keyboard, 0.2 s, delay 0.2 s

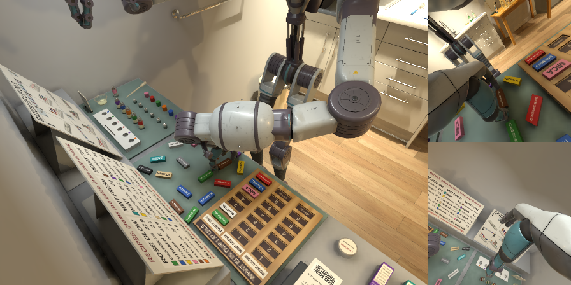R -277 235 711, 0 100 0, -71 0 -70, 119, tips 21 -13 152, 30 130 154, 6 130 155. L 5 750 633, 0 100 0, -80 0 -60, 41, tips 21 -16 153, 22 -100 155, 9 -55 92. Camera 782, -3 71 70, 100 4 0

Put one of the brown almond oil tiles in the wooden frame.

L> x9 index 0 2 0
